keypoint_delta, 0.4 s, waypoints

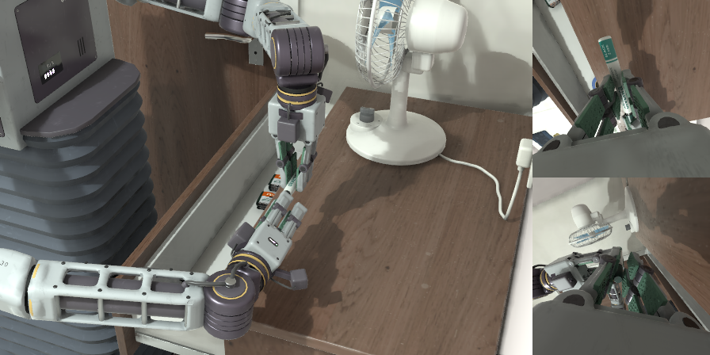R 18 724 946, 38 0 93, -53 82 22, 15. L 37 704 1026, 0 100 1, 92 0 -38, 15. Camera 1770, -1 57 82, 100 2 0

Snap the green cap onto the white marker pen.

R503501507491511502507488496 L500499499486501504512501493
